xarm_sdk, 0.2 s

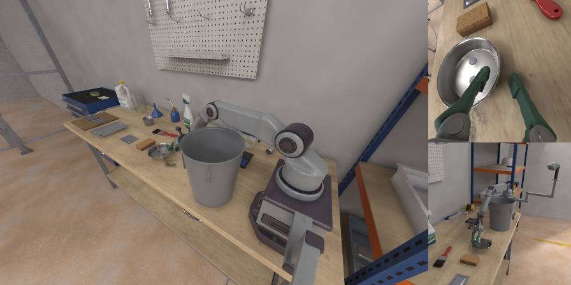R 663 -87 30, 73 10 -67, -33 -82 -47, 38. Camera 49 386 566, 45 -69 -56, -84 -55 0
arm.set_servo_cartesian([662.8, -86.6, 29.8, -144.9, -34.6, -43.5])
arm.set_gripper_position(323)

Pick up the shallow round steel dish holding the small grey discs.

arm.set_servo_cartesian([663.7, -86.0, 30.7, -144.8, -34.6, -43.6])
arm.set_gripper_position(324)
